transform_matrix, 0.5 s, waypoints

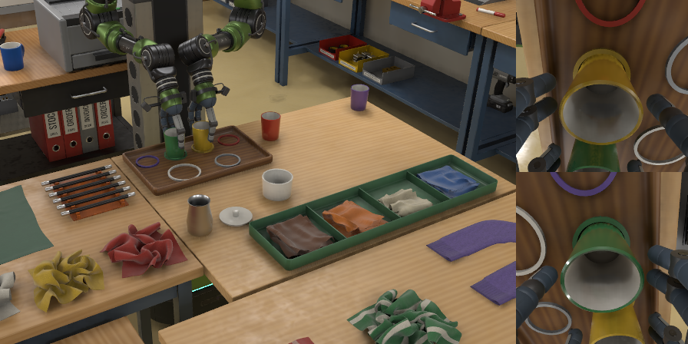R 347 -186 69, 0 7 -100, -100 8 0, 79, tips 0 -49 145, 12 48 147, -12 48 146. L 347 -95 67, 0 -7 -100, 100 0 0, 80, tips 0 49 145, 12 -48 147, -12 -48 146. Base. Camera 2008 -921 1003, -74 45 -50, 52 86 1
right matrix: -0.084 -0.996 0.004 0.347 -0.994 0.084 0.068 -0.186 -0.068 0.001 -0.998 0.069; gripper: 0.079; thumb: 0.000 -0.049 0.145; index: 0.012 0.048 0.147; middle: -0.012 0.048 0.146
left matrix: -0.002 1.000 -0.002 0.347 0.997 0.002 -0.071 -0.095 -0.071 -0.002 -0.997 0.067; gripper: 0.080; thumb: 0.000 0.049 0.145; index: 0.012 -0.048 0.147; middle: -0.012 -0.048 0.146
base: 0.000 0.000 0.000

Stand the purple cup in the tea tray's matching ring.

right matrix: -0.084 -0.996 0.004 0.347 -0.994 0.084 0.066 -0.187 -0.066 0.001 -0.998 0.109; gripper: 0.080; index: 0.012 0.048 0.146
left matrix: -0.002 1.000 -0.002 0.348 0.997 0.002 -0.071 -0.093 -0.071 -0.002 -0.997 0.108; gripper: 0.086; thumb: 0.000 0.052 0.145; index: 0.012 -0.051 0.147; middle: -0.012 -0.051 0.146
